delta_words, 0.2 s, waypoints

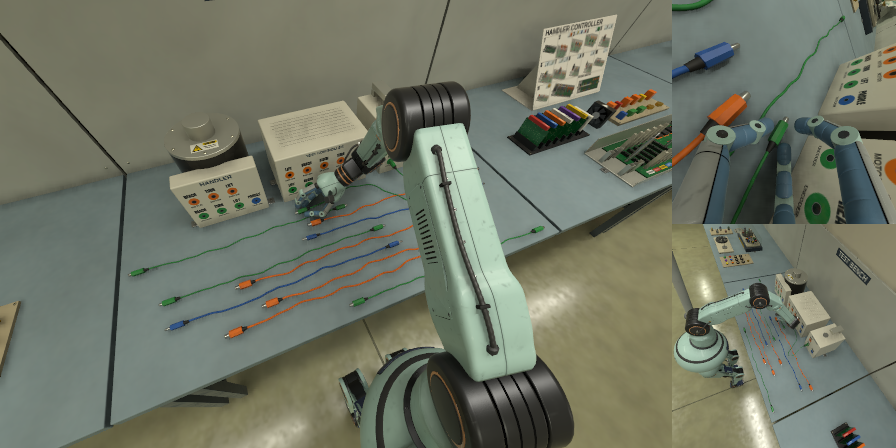R -100 645 515, -76 61 -22, -54 -40 74, 28, tips 0 -22 147, 19 11 147, -19 11 146. Base. Head -22 55. Camera 670, 0 82 57, 100 0 0

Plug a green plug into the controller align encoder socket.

R down 2 open 1i501500500m500500500 B500500500
